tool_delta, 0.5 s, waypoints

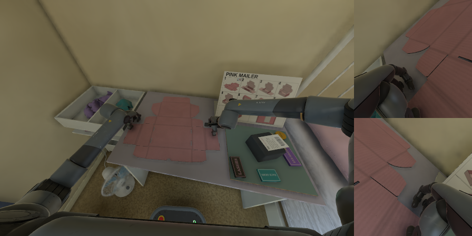R 218 598 438, -1 100 -6, 8 6 100, 22, tips 17 20 107, 26 73 109, 6 44 75, -13 40 67. L -274 598 482, -2 100 -5, -29 -6 -96, 22, tips 17 -20 107, 26 -73 109, 6 -43 75, -13 -40 67. Base. Head 3 48. Camera 1362, 0 74 67, 100 0 0

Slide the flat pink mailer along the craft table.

R500500503500500500501t500500500i500500500m500500499r500500499 L500500502500500500500t500501500i500501500m500500499r500501500 B500500500 E501500
